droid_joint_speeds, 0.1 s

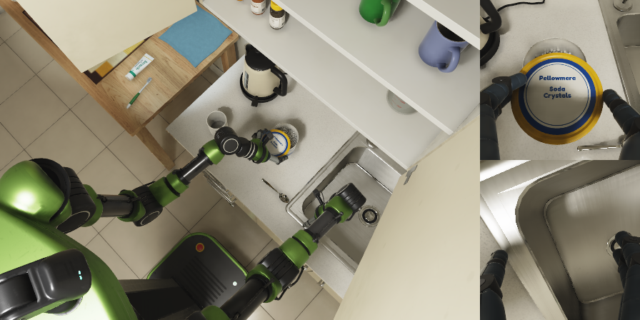R joints 3 33 48 11 -116 12, 599 -223 33, 8 5 -100, 97 -25 6, 126, tips 0 -75 146, 12 74 147, -12 74 147. L joints -9 8 94 41 -68 70, 647 69 145, 66 -6 -75, -15 -99 -6, 101, tips 0 61 145, 12 -48 147, -12 -66 145. Torso joints 816. Camera 289 -221 1489, 16 24 -96, 70 -71 -6

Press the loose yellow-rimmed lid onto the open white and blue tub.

[0.00, 0.00, 0.00, 0.00, 0.00, 0.00, 0.00, 0.000, 0.000, 0.000, 0.000, 0.000, 0.000, 0.000, 0.000, 0.000, 0.03, 0.07, -0.20, 0.09, 0.26, -0.29, 0.31, 0.000, 0.000, 0.000, 0.000, 0.000, 0.000, 0.000, 0.000, 0.000, 0.000]
